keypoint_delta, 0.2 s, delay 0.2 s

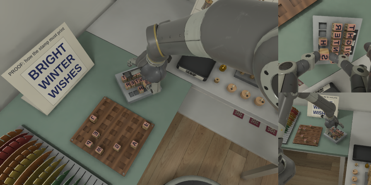R 61 668 428, -7 98 16, -42 -17 89, 17, tips 0 -22 176, 30 96 175, 0 19 177, -30 97 176. Camera 749, 4 87 49, 100 -5 0

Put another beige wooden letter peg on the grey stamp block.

R500516499494497513507502486t500508497i500499500m500488496r500499500
